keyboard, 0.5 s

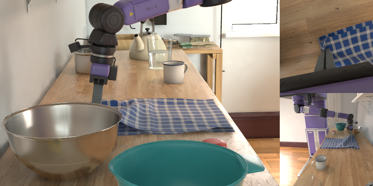R -130 365 1230, -15 99 0, -2 0 100, 3. Camera 424, 0 25 97, 100 2 0

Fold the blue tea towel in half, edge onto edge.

> a7 f15 s3 z2
